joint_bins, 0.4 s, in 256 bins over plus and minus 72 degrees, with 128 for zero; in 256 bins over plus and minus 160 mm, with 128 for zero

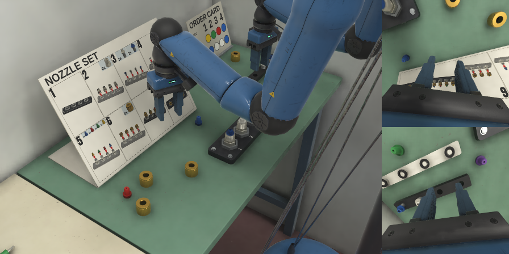R joints 12 -1 101 1 -101 1, 420 -285 79, -1 1 -100, 21 98 1, 40. L joints -10 7 100 0 -107 -18, 466 144 123, 0 0 -100, 47 88 0, 40. Torso joints 831. Base. Camera -109 891 812, 44 -65 -62, -82 -57 1

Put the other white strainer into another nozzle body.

145 139 113 128 132 115 108 128 128 128 128 128 128 109 128 128 128 128
